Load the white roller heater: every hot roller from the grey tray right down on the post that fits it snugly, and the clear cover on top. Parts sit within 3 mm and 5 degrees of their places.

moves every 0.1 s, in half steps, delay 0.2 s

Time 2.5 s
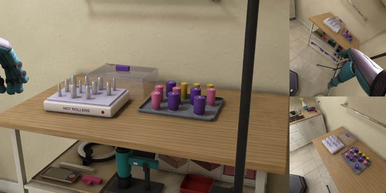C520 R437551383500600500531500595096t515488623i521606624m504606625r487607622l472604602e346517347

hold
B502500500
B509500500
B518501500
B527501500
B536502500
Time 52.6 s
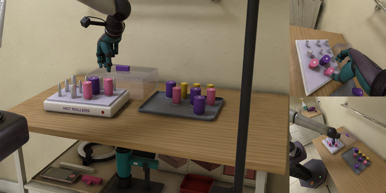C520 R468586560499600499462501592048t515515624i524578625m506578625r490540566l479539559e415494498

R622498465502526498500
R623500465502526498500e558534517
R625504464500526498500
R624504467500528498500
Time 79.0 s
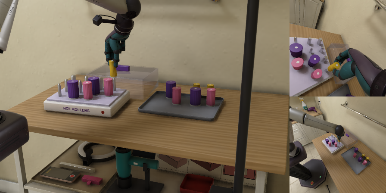C520 R472587573499600499454500589016t515529624i524563626m506558625r490543556l478541551e422499505

R500512500
R500514500
R500514498
R500514498
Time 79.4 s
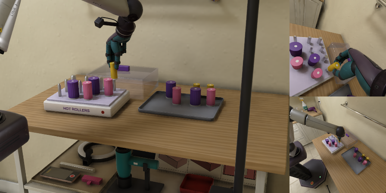C520 R473589573498600499454500589016t515529624i524563626m506558625r490543556l478541551e423500506

R500514498
R500514498
R500514498
R500512498
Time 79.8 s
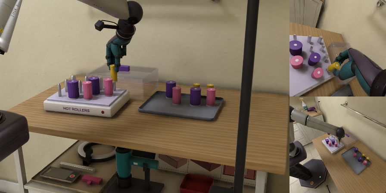C520 R473591573498600499454500589016t515529624i524563626m506558625r490543556l478541551e424501506

R500512498e502508510
R500514498e502508510
R500514498e504508509
R500514498m500499500e506506507
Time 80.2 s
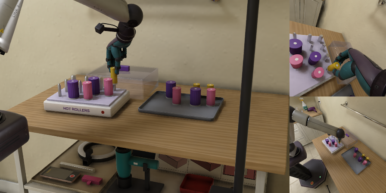C520 R473593573498600500454499589016t515529624i524563626m506558625r490543556l478541551e425501507

R500514498
R500514500
R500514500
R500514500
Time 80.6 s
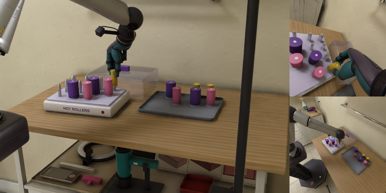C520 R473596573498600499454499589016t515530624i524563626m506559625r490543556l478541551e425502508

R500514498
R500516498
R498516498
R498514498
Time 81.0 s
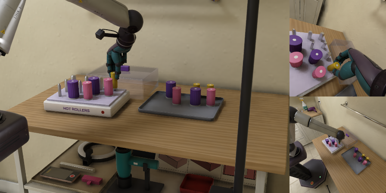C520 R473598573498600499454500589016t515530624i524563626m506559625r490543556l478541551e426503509

R498514498
R500498498i498489496m500498499
Rt502513496
Ri498489496
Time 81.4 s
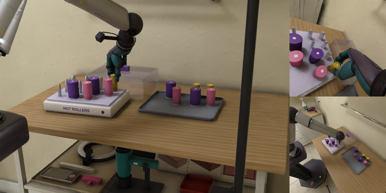C520 R473600573498600500454499589016t515530624i524563626m506558625r490543556l478541551e427504509

hold
hold
hold
Rt502511497i498490497
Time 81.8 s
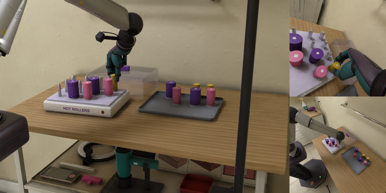C520 R473600573498600499454500589016t515529624i525563626m506558625r490543556l478541551e427504509

Rt501505499i499496499m500499500
Rt500499500i500501500m500501500
Rt500497500i500503500m500503500
Rt500496500i500504500m500505500
Rt500491500i500509500m500513500r500498504l500499503
Rt500495500i499507500m500510500r500499503
Ri499504500r500498507l501498506
Rl500499504
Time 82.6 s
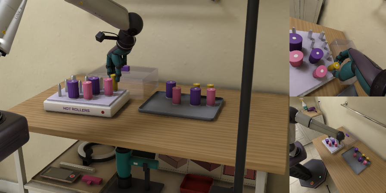C520 R473600573498600499454500589027t515524624i525568626m507565625r490543557l478541551e427504509

Rr500500504l500500502
Rr500500502l500500502
Rr500500502
hold
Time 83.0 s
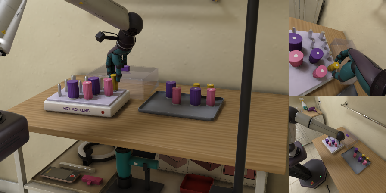C520 R473600573498600499454500589035t515521624i524572626m507571625r490541564l478540557e427504509

Rl501500501
Rl501500501
Rr500499501
Rl500500501
R500494498t500494500i500506499m500507500
R500478498
R500458498i500505500
R500432498500502500500
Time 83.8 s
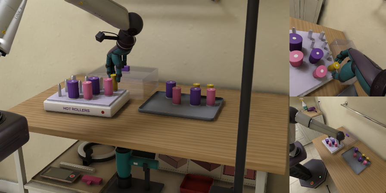C520 R473600573498600499454500589041t515519624i524575625m507575625r490540566l479539560e426504509

R514422499500508500500
R546428507500516500500
R580448512500524500500
R608470517500530500500
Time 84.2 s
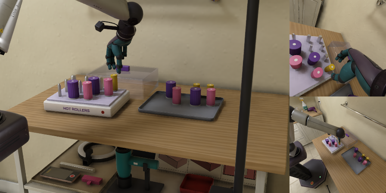C520 R475588573498600500457500590048t515516624i524579626m507578625r490540566l479539560e424501506

R620486519500532498500
R624496520500532498500
R624504520502530498500
R622512520502530498500
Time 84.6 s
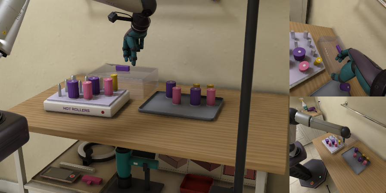C520 R490585576498600499470500596048t515516624i524578626m507578625r490540566l479539560e429505509

R620522521502532498500e566576532
R618534521500532498500
R608548519500530498500
R587562515499528496500
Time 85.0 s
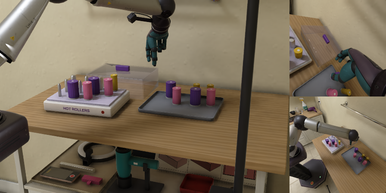C520 R512588580499600500489500599048t515516624i524578626m507578625r490540566l479539560e442518514

R563570510501524496500
R536566507
R519554502
hold
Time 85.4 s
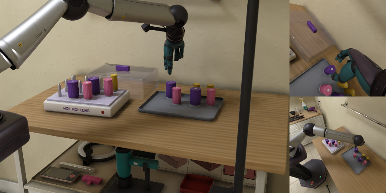C520 R525598582500600499503501600048t515516624i524578626m507578625r490540566l479539560e449529517

R502514500500502500500
hold
hold
hold
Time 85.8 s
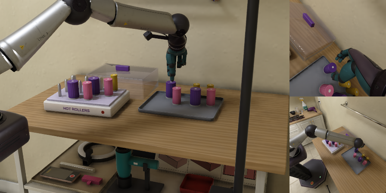C520 R526602582500600500504500600048t515516624i524578626m507578625r490540566l479539560e451531517

hold
hold
R496498499
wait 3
R496504499
R496514499
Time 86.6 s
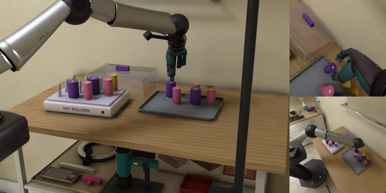C520 R526602582500600500504500600048t515516624i524578626m507578625r490540566l479539560e450531517

R496526501
R498536500
R498540498
R497540496
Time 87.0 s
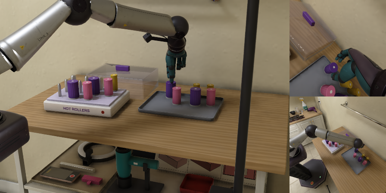C520 R525605582500600500504500600048t515516624i524578626m507578625r490540566l479539560e451531518

R497528496
hold
hold
hold
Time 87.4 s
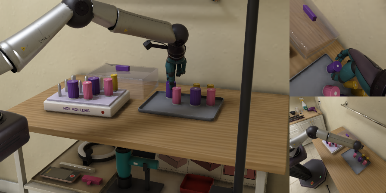C520 R525611582500600500504500600048t515516624i524578626m507578625r490540566l479539560e452533518

hold
Rt500505500i500495500m500495500
hold
Rt500505500i500495500m500495500
Rt500504500i500494500m500495500
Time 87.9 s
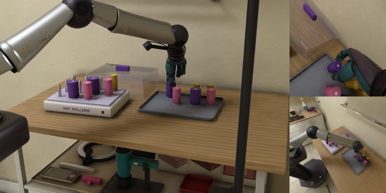C520 R525611582500600500504500600043t515518624i524576626m507576625r490540566l479539560e452534518

Rt500504500i500494500m500495500
Rt500504500i500494500m500495500
Rt500501500i500498500m499500500
Rt501507499i499496499m500498499r500501499l500500499
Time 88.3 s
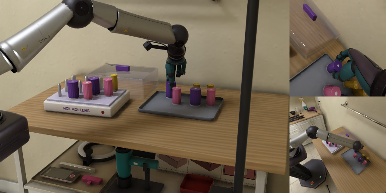C520 R525611582500600500504500600034t515521625i524570626m507570625r490540566l479539560e452534518

Rt501514497i499493498m500495498r500500497l500500497
Rt502518495i499491497m500493497l501500497
Rr500500497
Rt501518496i498490498m500492498r500500497l501501498
Rt501514497i498491498m500493498r500500497l501501498
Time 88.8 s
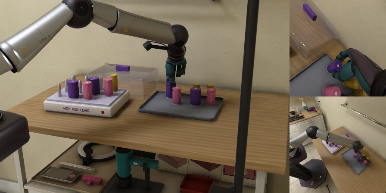C520 R525611582500600500504500600031t515523624i524569626m506569625r490540564l479539557e452534518

Rt501512498i499492499m500495499r500500497l500500498
Rr500500497l500500498
Rl500500498
R498496498r500501497l500501498
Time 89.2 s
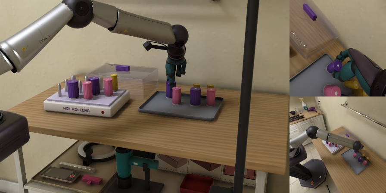C520 R525611582500600500504500600031t515523624i524569626m506569625r490540561l479540555e452534518

R498484498
R496466499
R494444499r500501499l500501499
R489424498500498500500
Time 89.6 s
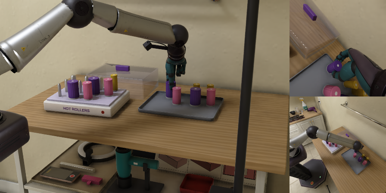C520 R525610582500600500504500600032t515522624i524569626m506569625r490541557l479541552e451533518

R483406497500492500500
R477392498500486500500r499501499e480468492
R469384496500482500500e478466492
R458382496500478500500
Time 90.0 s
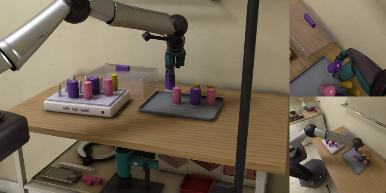C520 R524601582500600500503500600032t515522624i524569626m506569625r490541557l478542551e450529517

R440394494500478500500
R421408493500476500500t501514498i499492498r500501500
R400432490500478500500t501513498
R387452486500476500500
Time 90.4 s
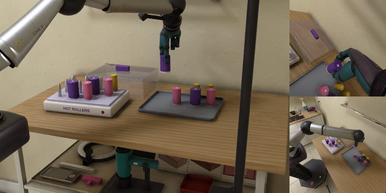C520 R519583582500600500493500600032t515522624i524569626m506569625r490542556l478542551e446523515

R380470483500476500500t501514497
R378484484500476500500t502516496i498491498m499494498
R379492486500478502500t502517496m499493498
R381500485498478502500t502518495i498490497e430448477
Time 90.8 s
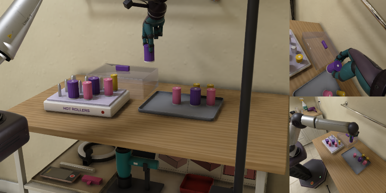C520 R503574580501600500480500598032t515522625i524569626m506569625r490543556l478542551e435510512

R379506486498476502500i499489497
R379512486498476500500
R381520487500476500500
R385528488500478500500
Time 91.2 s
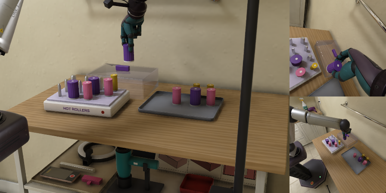C520 R484574578500600500468500595031t515523624i524569626m506569625r490543556l478542551e423501508

R400540490500482500500
R416546490500486500500t501515496i499490497
R442548493t500512498i499492498m501495499
R464544495
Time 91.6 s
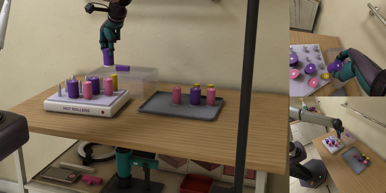C520 R465578577500600500457500590031t515523624i524569626m506569625r490543556l478542551e415496503

R483530495
Rt501513497
R497506496
hold
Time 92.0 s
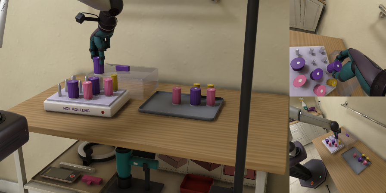C520 R458585576501600500454500589032t515522625i524569625m507569625r490543556l478542551e413495503

hold
hold
hold
hold
hold
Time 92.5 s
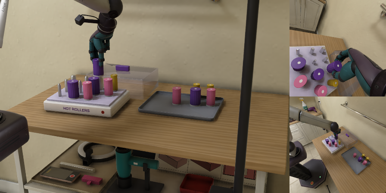C520 R458586576500600500454500589031t515522624i524569625m507569625r490543556l478542551e413495503

R502498498
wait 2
R502502498
R504504499
R506508499
R504510499
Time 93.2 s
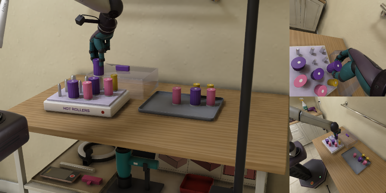C520 R458586576500600500454500589031t515522624i524569625m507569625r490543556l478542551e414495503

R502512498
R500514498
R499514496
R499516496
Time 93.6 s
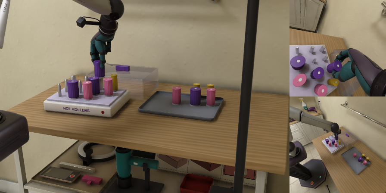C520 R459588576501600500453500589031t515522624i524569625m507569625r490543556l478542551e415496503

R499514496t502513497m499495498
R499514496
R501512496
R502514498
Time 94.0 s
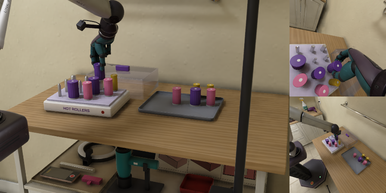C520 R458591576500600500453500589031t515522624i524569625m506568625r490543556l478542551e415496504

R502514498
R500516498t502514497
R499514496t502515496i499491498m500494498
R499514496t501517496i499490498
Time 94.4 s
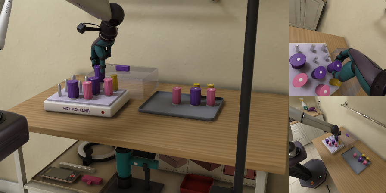C520 R459593576500600500454500589031t516523624i524569625m506568625r490543556l478542551e416497505

R499514496t501518496m500493498
R500516498
R500516498t501517496i498489497
R500516498
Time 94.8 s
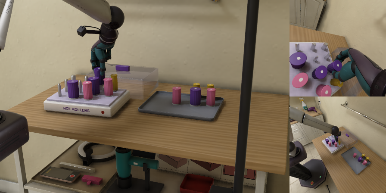C520 R458595576500600500453500589031t516524624i524570626m506569625r490543556l478542551e417497505

R499514496
R501514496
R501514496
R501514496
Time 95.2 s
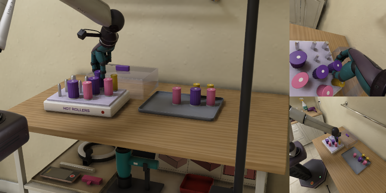C520 R459598576500600500454500589031t515524624i524570626m506569625r490543556l478542551e418498506

R500496498
hold
R499488496
hold
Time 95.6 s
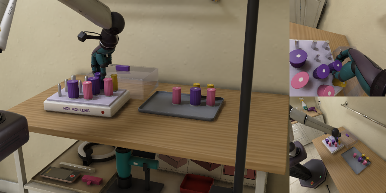C520 R459599576500600500454500589031t515524624i524570626m506569625r490543556l478542551e419498507

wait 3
R499500496
hold
R500504498
R500508498
R500510498
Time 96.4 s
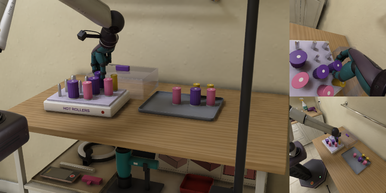C520 R459599576500600500454500589031t515524624i524570626m506569625r490543556l478542551e418498506

R500512498
R499510496
R501510496
hold
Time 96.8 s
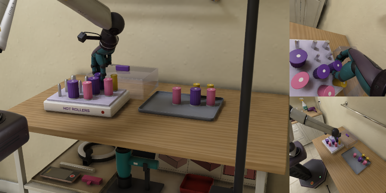C520 R459600576500600500454500589031t515524624i524570625m506569625r490543556l478542551e419499507

R500498498
hold
hold
hold
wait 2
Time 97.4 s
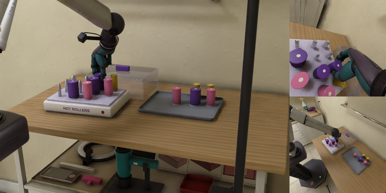C520 R458600576500600500454500589031t515523624i524570625m506569625r490543556l478542551e419499507

Rt501509498i499494499m500496499
Rt500501500i500499500m500499500
Rt500498500i500502500m500502500
Rt500496500i500504500m500504500
Rt500493500i500507500m500508500r500499502l500499501
Ri500506500m500507500l501498503
Rt500497500r500498506l501497504
Ri500501500m500501500r500499504l501499505
hold
